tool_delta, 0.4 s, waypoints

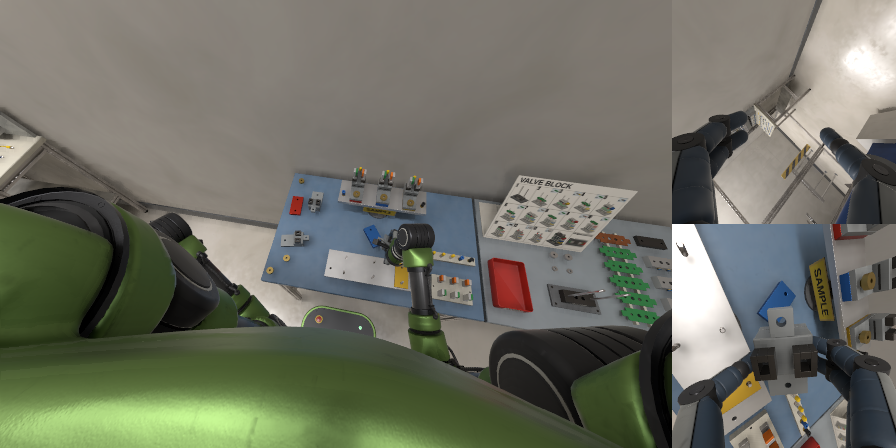R 203 782 294, 6 85 53, 34 -51 79, 50, tips 0 -33 145, 12 34 146, -12 34 146. L -520 624 249, -66 58 48, -1 64 -77, 79, tips 0 49 146, 12 -47 147, -12 -47 147. Base. Camera 958, 0 90 44, 100 0 0

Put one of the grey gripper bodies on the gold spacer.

R469486496516477569485t500524492i500479495m500479495 L500500500499501500501t500500500i500500500m500500500 B500500500
